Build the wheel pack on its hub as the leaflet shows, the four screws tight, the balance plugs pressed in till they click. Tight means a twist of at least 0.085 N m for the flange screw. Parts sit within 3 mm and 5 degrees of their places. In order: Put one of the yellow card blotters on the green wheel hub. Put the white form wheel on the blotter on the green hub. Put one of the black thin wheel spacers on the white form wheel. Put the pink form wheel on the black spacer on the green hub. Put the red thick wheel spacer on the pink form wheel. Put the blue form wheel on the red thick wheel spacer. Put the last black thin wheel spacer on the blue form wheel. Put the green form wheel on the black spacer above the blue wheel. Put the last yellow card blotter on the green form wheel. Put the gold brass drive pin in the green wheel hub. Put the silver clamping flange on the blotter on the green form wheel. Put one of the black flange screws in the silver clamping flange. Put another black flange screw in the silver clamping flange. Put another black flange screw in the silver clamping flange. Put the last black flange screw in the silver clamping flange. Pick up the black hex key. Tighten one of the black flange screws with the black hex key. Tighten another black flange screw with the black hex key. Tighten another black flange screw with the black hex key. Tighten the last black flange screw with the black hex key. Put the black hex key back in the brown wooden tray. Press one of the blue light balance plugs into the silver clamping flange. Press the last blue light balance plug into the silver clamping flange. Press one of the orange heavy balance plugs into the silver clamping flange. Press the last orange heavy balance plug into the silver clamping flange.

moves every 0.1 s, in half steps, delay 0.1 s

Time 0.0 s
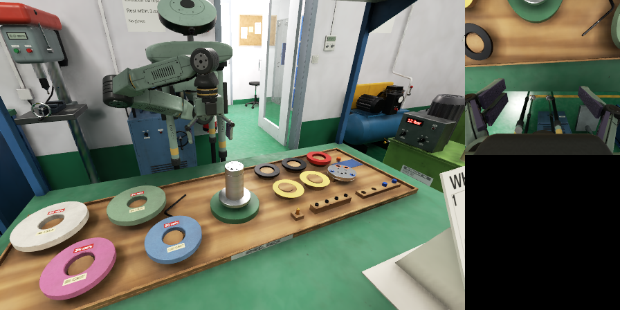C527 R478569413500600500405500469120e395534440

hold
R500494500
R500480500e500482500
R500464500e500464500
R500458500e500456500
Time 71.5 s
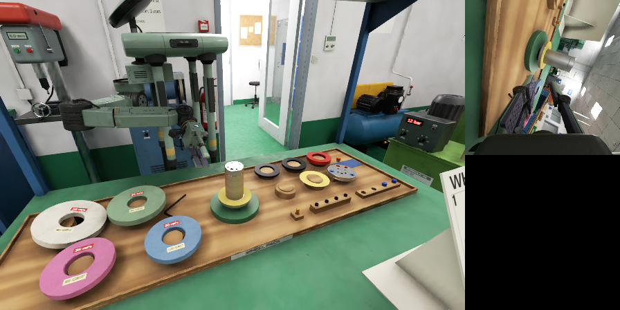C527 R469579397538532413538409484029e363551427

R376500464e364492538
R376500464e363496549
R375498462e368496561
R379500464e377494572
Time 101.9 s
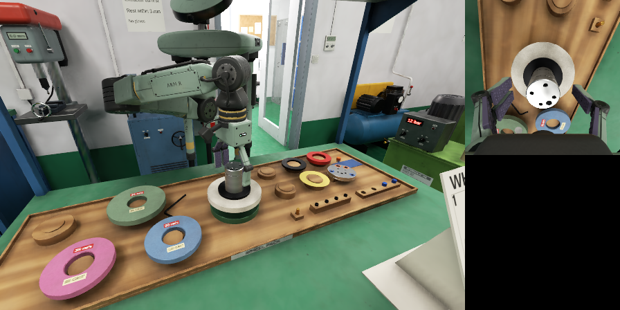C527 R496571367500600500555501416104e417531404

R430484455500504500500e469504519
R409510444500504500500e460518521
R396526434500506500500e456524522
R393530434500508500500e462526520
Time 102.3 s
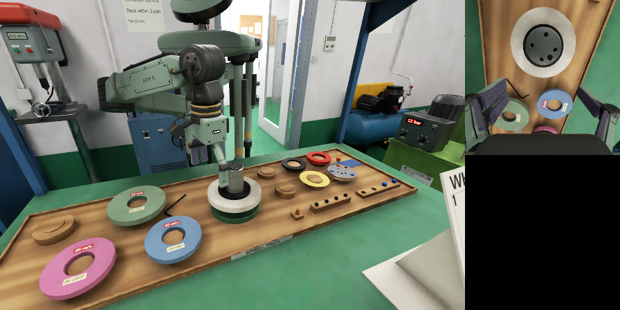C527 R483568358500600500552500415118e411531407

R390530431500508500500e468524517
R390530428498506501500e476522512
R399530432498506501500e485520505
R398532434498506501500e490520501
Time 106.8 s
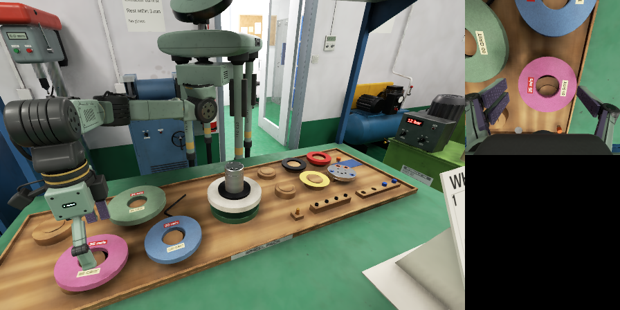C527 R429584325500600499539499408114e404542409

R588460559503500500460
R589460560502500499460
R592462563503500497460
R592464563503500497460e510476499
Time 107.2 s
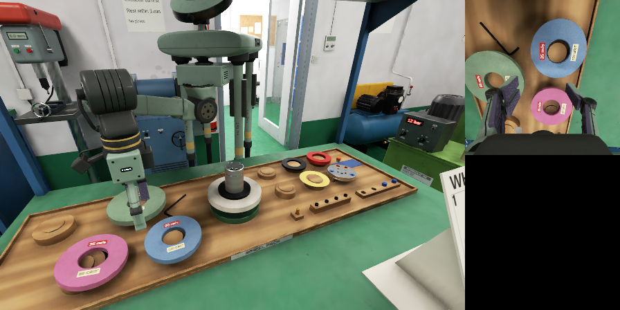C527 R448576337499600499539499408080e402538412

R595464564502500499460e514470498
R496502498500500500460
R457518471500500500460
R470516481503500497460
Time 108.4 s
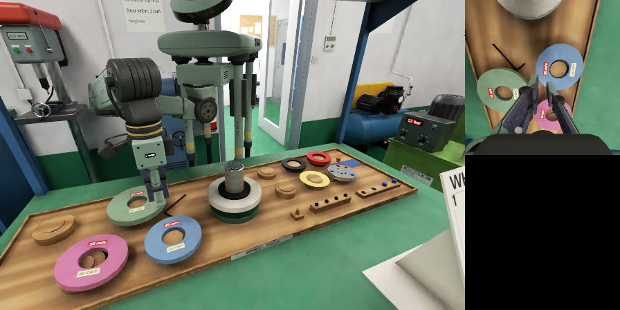C527 R455573342500600499539500408019e403536412

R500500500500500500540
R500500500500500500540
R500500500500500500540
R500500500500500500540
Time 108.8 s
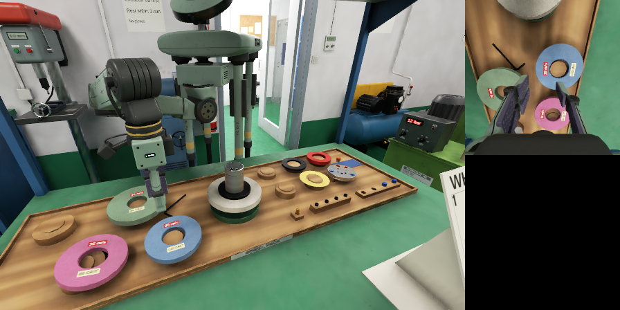C527 R455573342500600499539500408055e403536412

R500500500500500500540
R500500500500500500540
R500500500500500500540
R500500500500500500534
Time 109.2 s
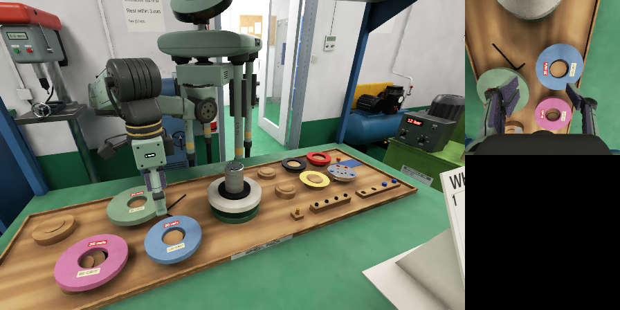C527 R455573342500600499539500408090e403536412

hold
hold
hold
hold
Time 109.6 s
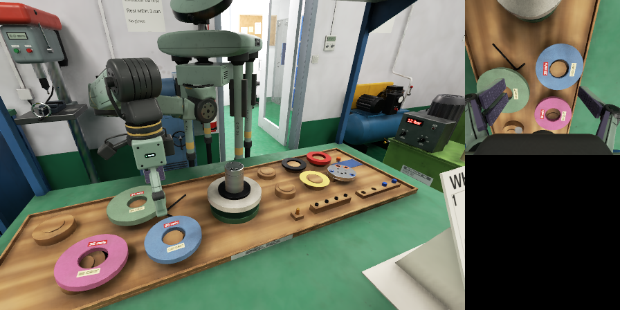C527 R455573342500600499539500408120e403536412

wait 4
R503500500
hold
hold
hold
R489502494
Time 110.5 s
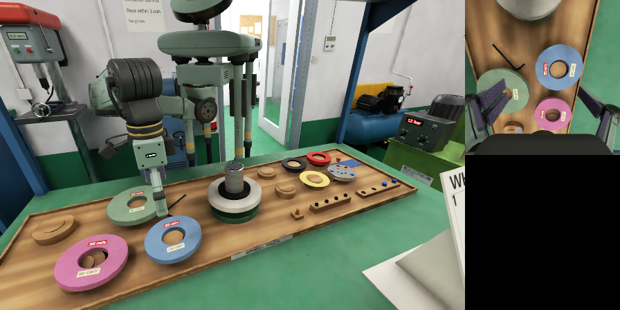C527 R455573342500600499539500408120e403536412

R477508486500498503500
R457516471498498504500
R439524457497496505500
R425530446495496507500e499508498
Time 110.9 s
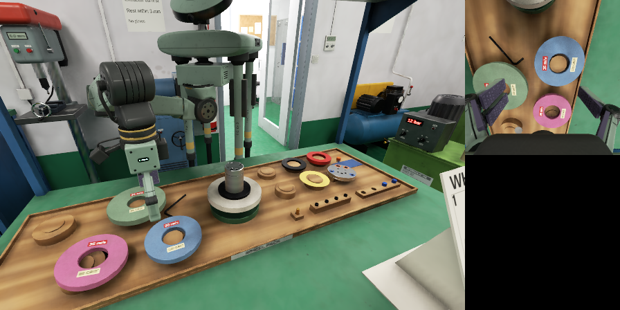C527 R450575339498600499540500408120e403537412

R418534441495496510500e503506495
R412534438495496510500e505510493
R415534438495496510500e509516487
R422534443495496510500e512512487
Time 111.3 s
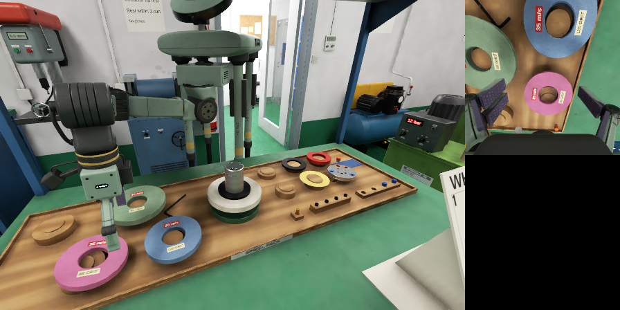C527 R436580329493600497543500410120e403539411

R431528451495496507500
R449518465495498507500
R469510476
R487504488
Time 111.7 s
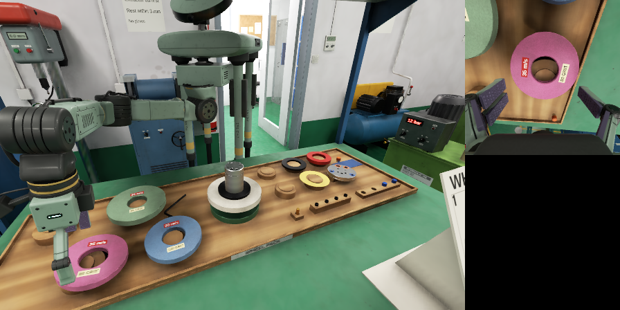C527 R418587317488599494545500411120e406542408

hold
hold
hold
R497512500
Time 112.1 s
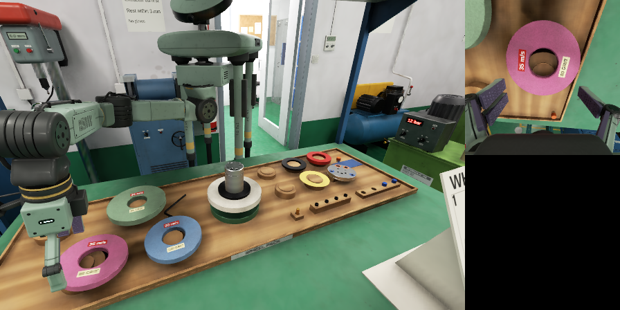C527 R417588316487599493545500411120e407542407

R494526500499498498500
R493536498
R497536500
R507528502
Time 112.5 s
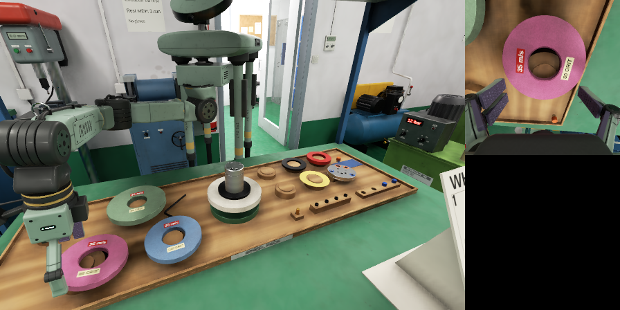C527 R416592315488599493546499411120e405545408

R512518505
R512506505
R510504505500500500460
R505500503500500500460
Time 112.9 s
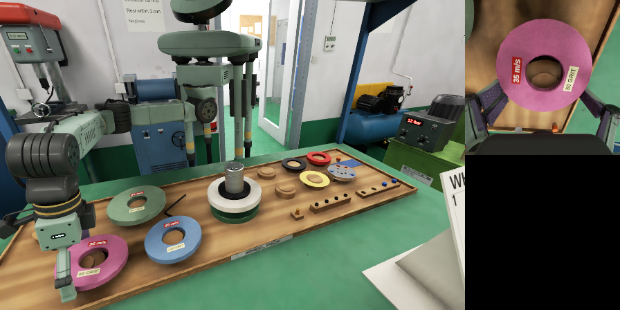C527 R418596316488599493546499411120e404547408

R504500502500500500460
hold
R500500500
hold
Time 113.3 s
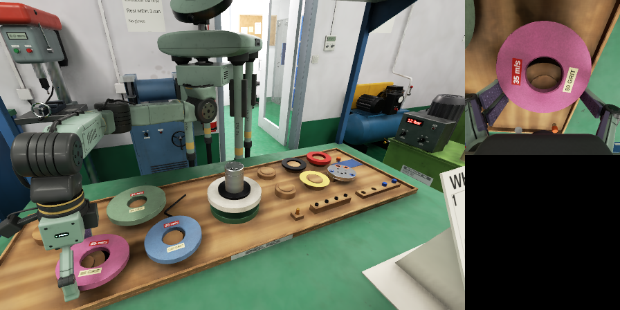C527 R418597316488599492546499411119e404547408

hold
hold
R500496500
R500490500502500499500
R500480500503500495500
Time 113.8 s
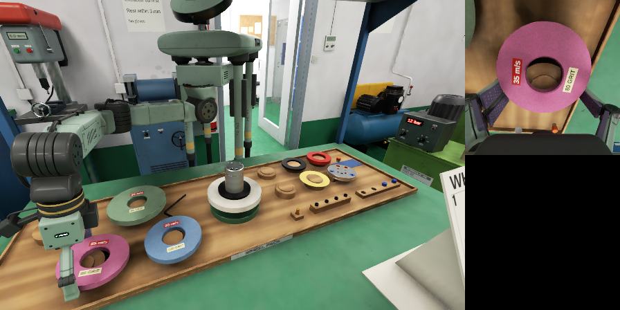C527 R418596316488599492546499411119e404547408

R501472502505500490500
R500468500508500488500
R501468502509500487500
R500474503508500488500e516484491
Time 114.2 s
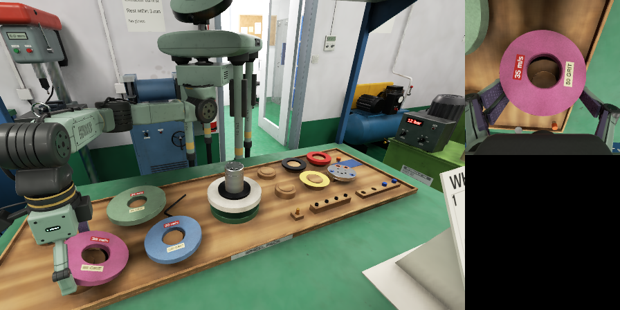C527 R418592317494600496546500411117e406546407

R501484502503500492490
R500492500502500496490
R500500500502500499460
R500502500500500500460
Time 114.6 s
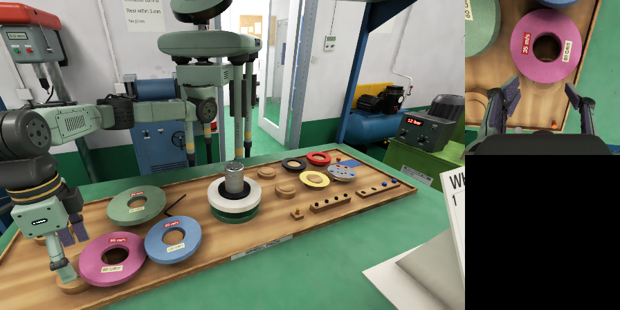C527 R418588317500600499546499411082e408544405

R500500500500500500460
R500498500500500500460
R500498500500500500460
R500500500500500500460
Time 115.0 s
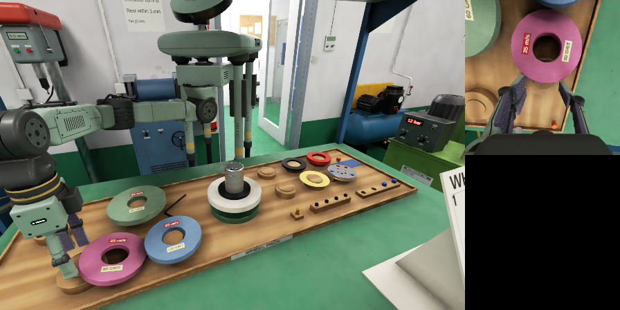C527 R418587317500600500546500411057e409544405

R499502498500500500460
R500504497500500500460
R502502499500500500540
R502502499500500500540
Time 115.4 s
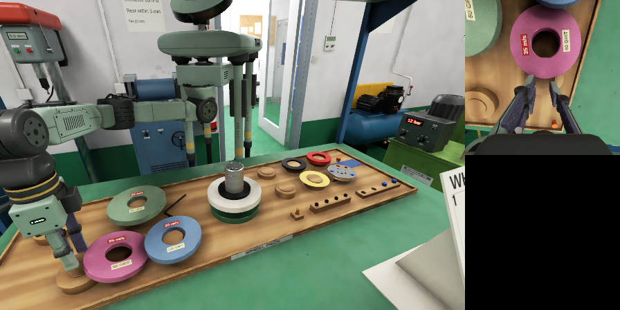C527 R418587317500600500546500411021e409543405

R500502500498500501540
R498502501498500501540
R498502501500500500540
R500500500500500500540
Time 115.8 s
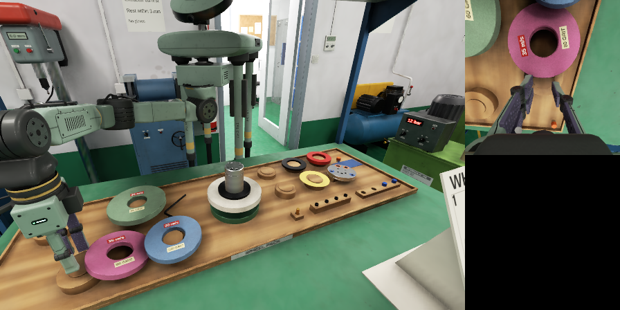C527 R419587317500600500546500411035e409544405

R500500500500500500540
R500498500500500500540
R500500500500500500540
R500500500500500500540
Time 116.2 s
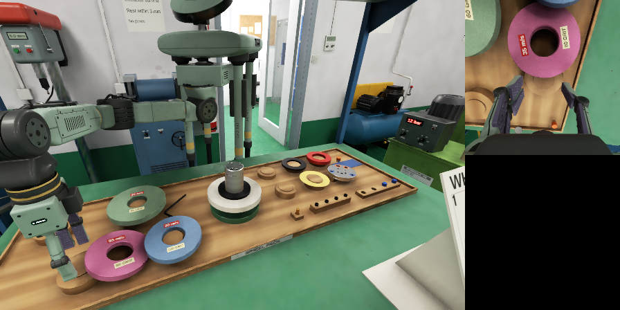C527 R418588317500600500546500411075e408544405

R500500500500500500536
hold
hold
hold
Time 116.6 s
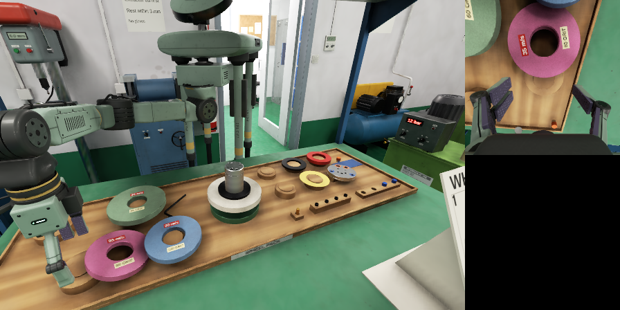C527 R418587317500600500546500411110e409544405

hold
hold
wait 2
R503494503500498500500
R506488510500492503460
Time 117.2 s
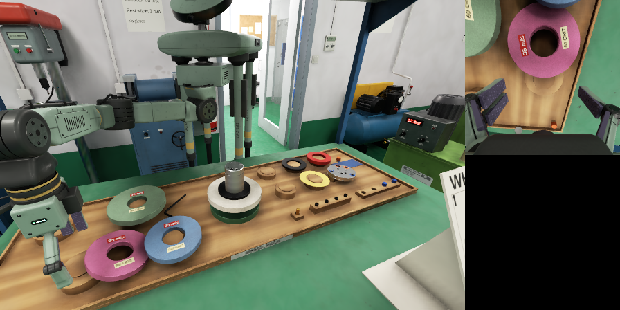C527 R419587317500600500546500411120e409544405

R514482522501476510460
R524480534499462517460
R532484543497452521460e469476532
R532490549497448524460
